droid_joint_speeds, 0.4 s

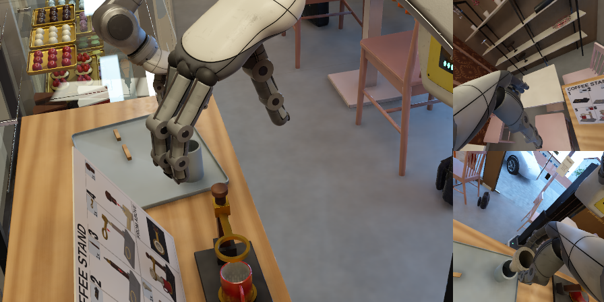R joints 67 94 -102 88 -56 86 25, 383 -524 191, 0 0 -100, -86 50 0, 50, tips 13 15 134, 26 81 136, 7 81 136, -11 46 60. L joints 88 44 -43 105 66 -109 69, 663 93 566, 0 0 -100, -100 0 0, 104, tips 9 10 133, 25 -112 135, 7 -113 135, -11 -113 131. Torso joints 892. Base. Camera 921 519 899, -42 -69 -58, -83 56 -7

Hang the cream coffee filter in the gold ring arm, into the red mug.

[0.07, 0.05, 0.05, 0.22, 0.03, -0.01, 0.26, 0.66, 0.000, 0.000, 0.000, 0.000, 0.000, 0.000, 0.000, 0.000, 0.000, 0.000, 0.000, 0.000, 0.00, 0.00, 0.00, 0.01, 0.00, 0.00, 0.00, 0.00, 0.000, 0.000, 0.000, 0.000, 0.000, 0.000, 0.000, 0.000, 0.000, 0.000, 0.000, 0.000, 0.000, 0.000, 0.000, 0.000]
